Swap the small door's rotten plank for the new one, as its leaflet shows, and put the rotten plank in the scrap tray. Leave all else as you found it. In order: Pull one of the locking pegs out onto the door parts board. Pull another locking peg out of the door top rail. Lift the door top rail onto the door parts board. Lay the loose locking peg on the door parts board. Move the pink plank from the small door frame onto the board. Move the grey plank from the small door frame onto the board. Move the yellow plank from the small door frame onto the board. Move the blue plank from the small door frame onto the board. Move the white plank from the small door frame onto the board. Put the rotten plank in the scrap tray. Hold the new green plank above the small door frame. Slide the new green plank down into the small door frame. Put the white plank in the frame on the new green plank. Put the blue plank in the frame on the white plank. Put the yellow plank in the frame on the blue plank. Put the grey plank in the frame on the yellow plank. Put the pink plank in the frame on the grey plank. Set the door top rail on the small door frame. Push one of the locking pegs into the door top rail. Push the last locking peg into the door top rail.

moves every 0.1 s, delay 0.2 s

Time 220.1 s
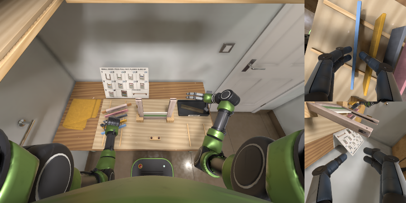C560 R562675361412535531456417466040t500471645i512528646m488527646e565654261 L421747326484598486462507592013t500516645i512486647m488486647e447656239 E500560

L500500498t500499500i500501500m500502500
L500493498t500492496i500507497m500507497
L499484498t500498499i500502499m500502499
L499467499t500493498i500506498m500506498
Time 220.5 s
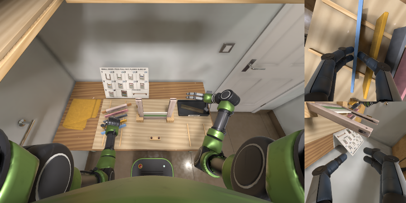C560 R562675361412535531456417466040t500471645i512528646m488527646e565654261 L421747326484598486462507592005t500512644i512490646m488490646e447656239 E500560

L500451500t500488495i500510496m500510496
L505434503500499500500t500482492i500514494m500515494
L511423505500498500500t500484492m500513494
L516415508t500486493i500512495m500512495
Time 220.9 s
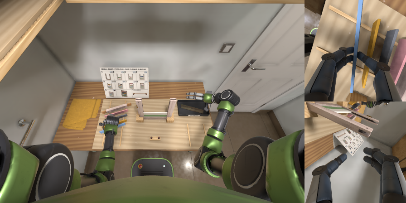C560 R562675361412535531456417466040t500471645i512528646m488527646e565654261 L421736326484598486461507592003t500511644i512491646m488491646e448655235 E500560

L518412508500497500500t500487494i500511495m500511495
L520410508t500488495i500510496
L521409507499497500500t500489495m500510496
L520409507499497500500
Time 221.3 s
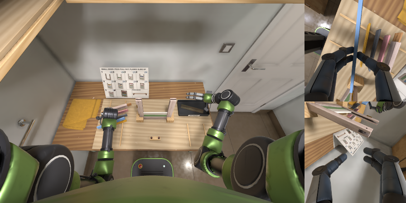C560 R562675361412535531456417466040t500471645i512528646m488527646e565654261 L427706329484598486459506591003t500511644i512491646m488491646e447655234 E500560

L518409507499497499500t500490495
L520411508t500490496i500509496
L525414510m500509496
L538424513499501500500
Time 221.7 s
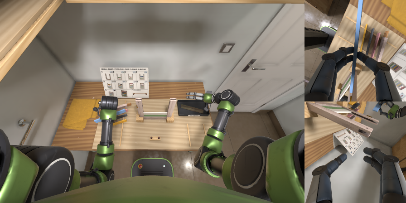C560 R562675361412535531456417466040t500471645i512528646m488527646e564654261 L432682331484598486457506590003t500511644i512491646m488491646e446656242 E500560

L551438517499505500500
L566458520499509500500
L577476522499513500500
L584490521500515500500
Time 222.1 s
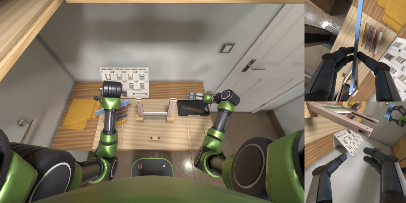C560 R562675360412535531456417466040t500471645i512528646m488527646e565654261 L448661337483598486462507592003t500511644i512491646m488491646e449655258 E500560

L587497520500516499500
L588500520500516499500
L588501520500517499500
L586502521500517499500
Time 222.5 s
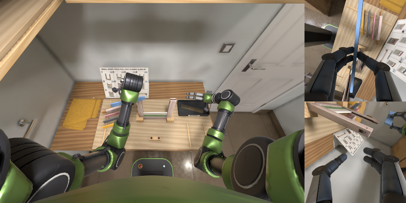C560 R562675360412535531456417466040t500471645i512528646m488527646e564654261 L471659344481597488475507597003t500511644i512491646m488491646e457652268 E500560

L583502521500516499500
L573504519500514499500
L559506516501511499500
L538511510501508499500
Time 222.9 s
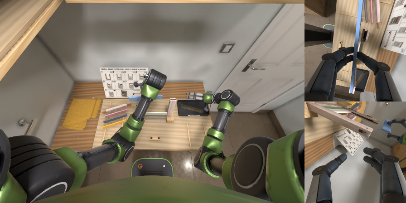C560 R562675360412535531456417466040t500471645i512528646m488527646e564654261 L496660351479597491492508599003t500511644i512491646m488491646e467648276 E500560

L519514505
L506512501
hold
R498499499
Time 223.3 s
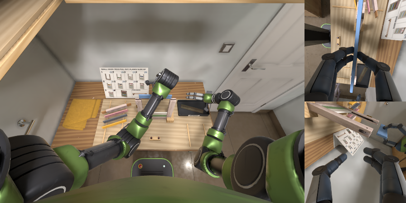C560 R562675360412535531456417466040t500471645i512528646m488527646e564654261 L505664353479597493499507600003t500511644i512491646m488491646e471646278 E500560

hold
hold
hold
L500503499500499500500
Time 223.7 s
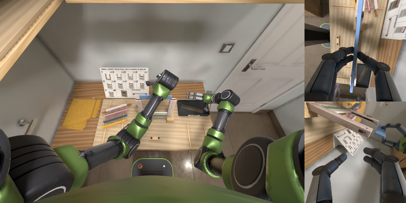C560 R562675360412535531456417466040t500471645i512528646m488527646e564654261 L506665354479598493499507600003t500511644i512491646m488491646e471646277 E500560

L500506499
L500511499
L500515499
L501522500499499499500
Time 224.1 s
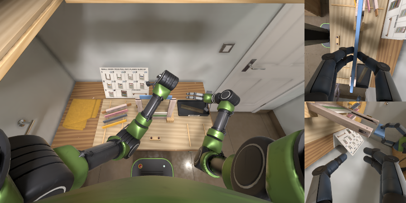C560 R562675360412535531456417466040t500471645i512528646m488527646e564654261 L506667354479598493498507600003t500511644i512491646m488491646e471647277 E500560

L502530500
L501543500498500499500
L501554499
L501566498
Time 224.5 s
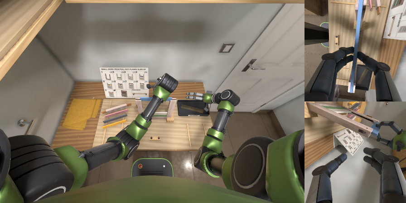C560 R562675360412535531456417466040t500471645i512528646m488527646e564654261 L507675354480598491497508600003t500511644i512491646m488491646e470647276 E500560

L501575497
L500579498
L498577498
L498567498
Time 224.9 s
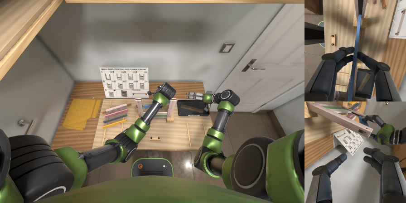C560 R562675360412535531456417466040t500471645i512528646m488527646e564654261 L507696354480597490498510600003t500511644i512491646m488491646e467649273 E500560

L499554498
L499538499
L500526499t500493497i500506498m500507497
L499514499t500497499i500502499m500502499
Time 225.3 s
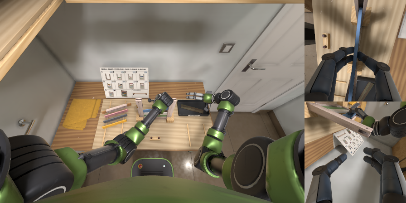C560 R562675360412535531456417466040t500471645i512528646m488527646e564654261 L507714354480597490498510600003t500511644i512491645m488491646e467649273 E500560

L499506499t500501500i500499500m500499500
Lt500502500i500498500m500498500
Lt500503500i500497500m500497500
Lt500504500i500497500m500496500
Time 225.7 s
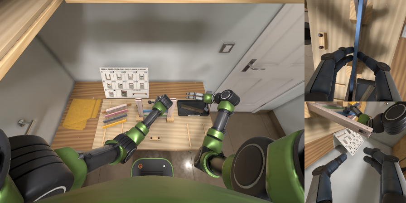C560 R562675360412535531456417466040t500471645i512528646m488527646e564654261 L507718354480598491498509600006t500513645i512489646m488489646e467649273 E500560

Lt500503500i500497500m500496500
Li500497500m500496500
Lt500502500i500497500
Lt500502501i500498501
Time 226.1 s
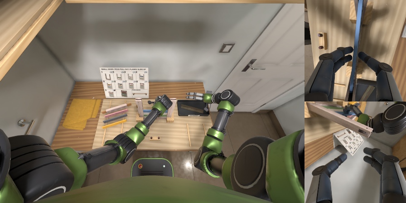C560 R562675360412535531456417466040t500471645i512528646m488527646e564654261 L507718354480598491498509600014t500516645i512486646m488485646e467649273 E500560

L499498499i500498501
L499493499
L499486499
L499474498501500500500
L499466495
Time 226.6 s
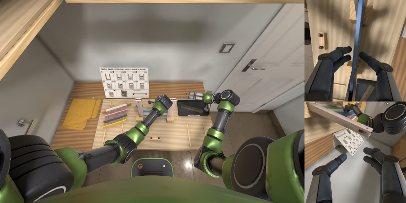C560 R562675360412535531456417466040t500471645i512528646m488527646e564654261 L507717354480598491498509600018t500518646i512483647m488483646e467649272 E500560

L498465486502501500500
L497470474
L496479458
L494487448500499500500
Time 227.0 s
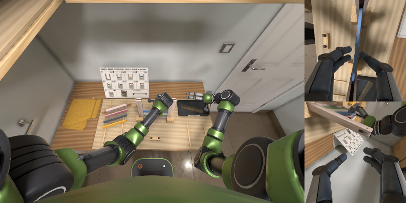C560 R562675360412534531456417466040t500471645i512528646m488527646e564654261 L507707351480598493499507600018t500518646i512483647m488483646e465651269 E500560

L485495446500497500500
L472503453500494500500
L453510467500491500500
L437515479499488500500
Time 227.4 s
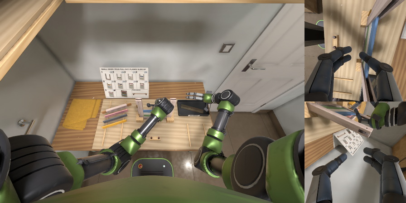C560 R562675360411534531456417466040t500471645i512528646m488527646e564654261 L505704338480598493497507600018t500518646i512483647m488483646e458654258 E500560

L425518488499485500500
L419520493499484500500
L418521495500484501500
L418521497500485501500
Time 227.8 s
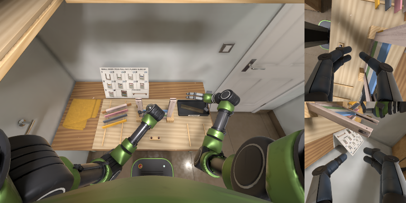C560 R562675361412534531456417466040t500471645i512528646m488527646e564654261 L487709331482598490485507599018t500518646i512483647m488483646e448656248 E500560

L418523500500487501500
L418525504500490501500
L417530509
L418534512501496501500
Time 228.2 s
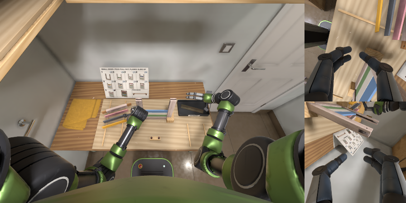C560 R562675361412535531456417466040t500471645i512528646m488527646e564654261 L459716330484598486468508595018t500518646i512483647m488483646e445656240 E500560

L420536517
L424537519
L436537516
L450536511
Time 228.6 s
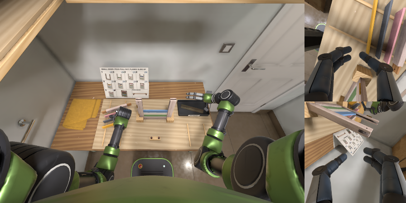C560 R562675361412535531456417466040t500471645i512528646m488527646e564654261 L435727334484598485465508593018t500518646i512483647m488483646e446656241 E500560

L468531505
L482525502
L492516500
hold
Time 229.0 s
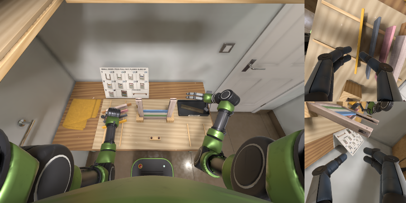C560 R562675360412535531456417466040t500471645i512528646m488527646e565654261 L423736337484598486465508593018t500518646i512483647m488483646e446656246 E500560

hold
hold
hold
L499507499500501500500
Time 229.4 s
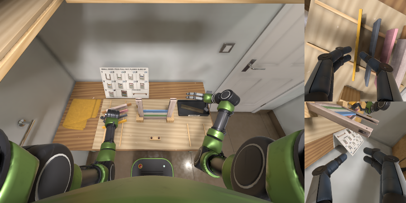C560 R562675361412535531456417466040t500471645i512528646m488527646e564654261 L421739337484598486465507593018t500518646i512483647m488483646e446656247 E500560

L498514499
L496521499
L495523499t500496500i500504500m500504500
L496518499t500495500i500505500
